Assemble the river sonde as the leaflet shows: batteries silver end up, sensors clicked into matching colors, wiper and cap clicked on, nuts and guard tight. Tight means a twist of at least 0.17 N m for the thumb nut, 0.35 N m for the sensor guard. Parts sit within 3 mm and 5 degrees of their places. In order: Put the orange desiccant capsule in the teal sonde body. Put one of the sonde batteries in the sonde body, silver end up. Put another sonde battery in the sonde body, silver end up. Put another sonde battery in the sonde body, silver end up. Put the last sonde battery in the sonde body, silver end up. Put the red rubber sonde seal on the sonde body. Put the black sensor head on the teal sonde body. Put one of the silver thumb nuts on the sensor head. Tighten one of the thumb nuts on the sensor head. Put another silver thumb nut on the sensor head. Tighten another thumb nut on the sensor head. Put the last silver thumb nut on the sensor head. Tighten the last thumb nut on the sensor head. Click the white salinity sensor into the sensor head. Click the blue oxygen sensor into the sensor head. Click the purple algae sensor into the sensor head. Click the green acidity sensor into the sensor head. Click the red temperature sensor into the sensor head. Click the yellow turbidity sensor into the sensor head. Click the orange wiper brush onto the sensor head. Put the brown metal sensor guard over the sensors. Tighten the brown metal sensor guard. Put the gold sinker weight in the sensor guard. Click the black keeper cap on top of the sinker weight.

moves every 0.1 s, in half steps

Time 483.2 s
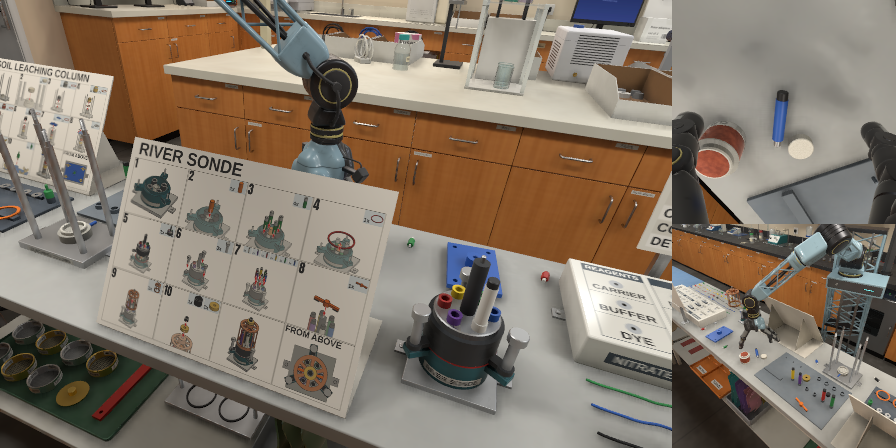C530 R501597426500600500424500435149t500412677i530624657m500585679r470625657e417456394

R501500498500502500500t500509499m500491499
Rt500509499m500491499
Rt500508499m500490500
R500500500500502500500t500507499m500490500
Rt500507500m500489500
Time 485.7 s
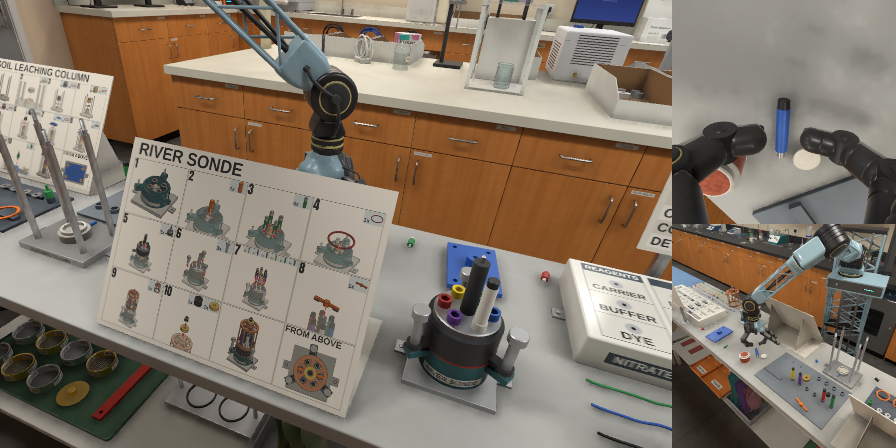C530 R502602425501600500421501439028t500473658i530624657m500524660r470625657e418459395

R498510499
R497510501
R499510502
hold
hold
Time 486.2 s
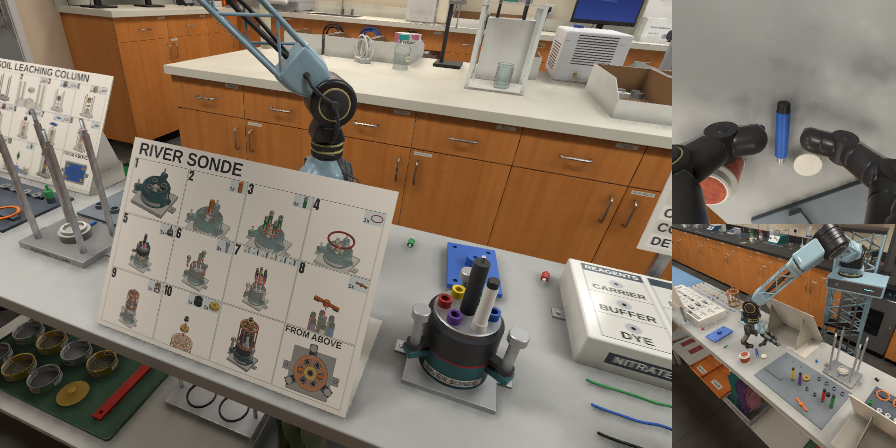C530 R502605426501600500421501439027t500474658i530624657m500524660r470625657e419461395

hold
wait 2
R501504498
R501508498
R500512500
R499510502
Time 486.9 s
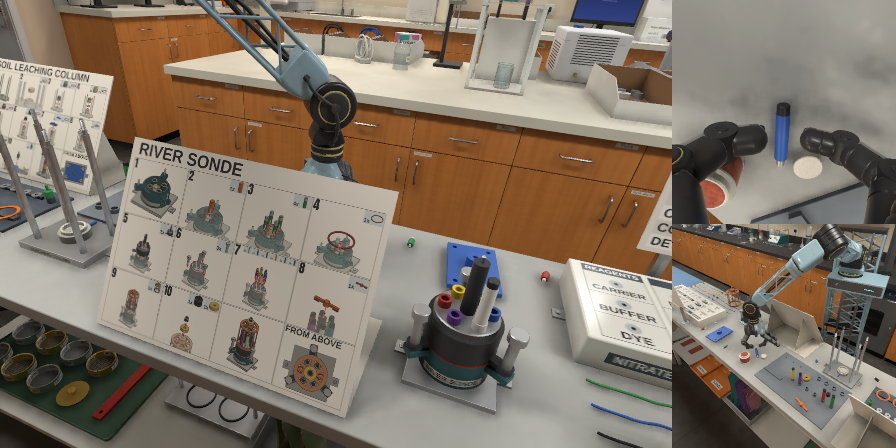C530 R502606426501600500421501439027t500474658i530624657m500524660r470625657e419462396

R500510500
R500512500
R500512500
R500512500
R500510500
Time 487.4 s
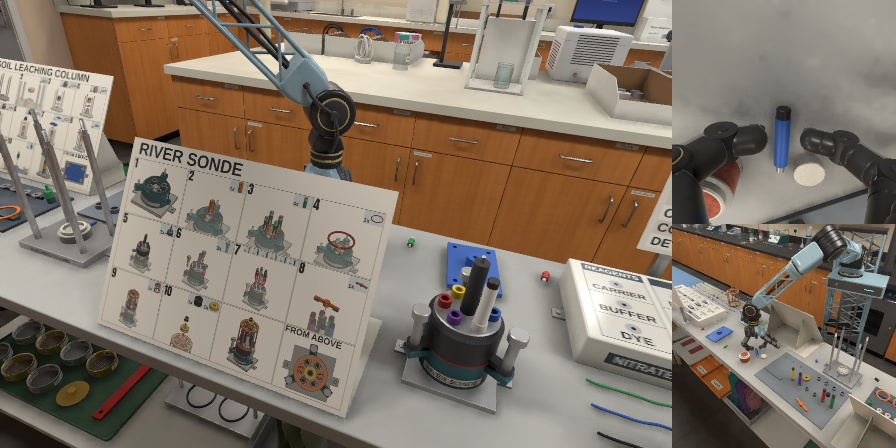C530 R502609426501600500421501439027t500474658i530624657m500524660r470625657e420463396

R500510500
R500510500
R501510498
R501508498
R500506500
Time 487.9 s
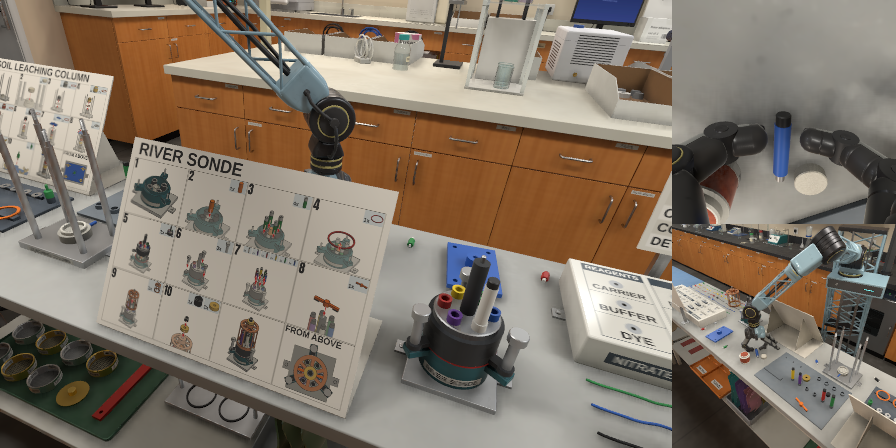C530 R502612426501600500421501439027t500474658i530624657m500524660r470625657e421465397

R500506500
R500506500
R500506500
R500506500e497508503
R501506498e497508503
